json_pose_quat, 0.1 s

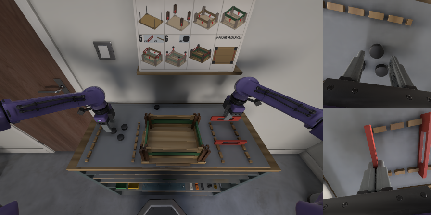R 530 -362 87, 0 0 -100, -100 2 0, 7. L 499 269 67, 0 0 -100, 100 -2 0, 52. Base. Camera 130 -1 591, 69 -1 -72, -1 -100 0
{"right": {"position": [0.530, -0.362, 0.087], "rotation": [0.000, -0.701, 0.713, 0.000], "gripper": 0.007}, "left": {"position": [0.499, 0.269, 0.067], "rotation": [0.000, 0.715, 0.699, 0.000], "gripper": 0.052}, "base": [0.000, 0.000, 0.000]}

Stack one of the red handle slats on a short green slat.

{"right": {"position": [0.522, -0.357, 0.121], "rotation": [0.000, -0.679, 0.734, 0.000], "gripper": 0.000}}
